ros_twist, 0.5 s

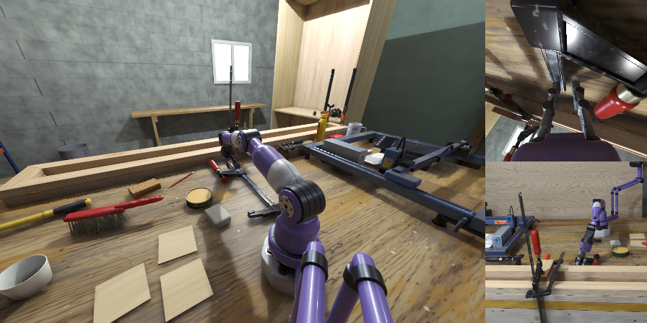R 333 -445 27, 10 -51 -85, 68 66 -32, 19. Camera 28 313 438, 27 -86 -43, -95 -30 0

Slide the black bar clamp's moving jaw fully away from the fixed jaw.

twist: {linear: {x: -0.044, y: 0.045, z: -0.001}, angular: {x: 0.00, y: 0.00, z: 0.00}}
gripper: {position: 0.018}
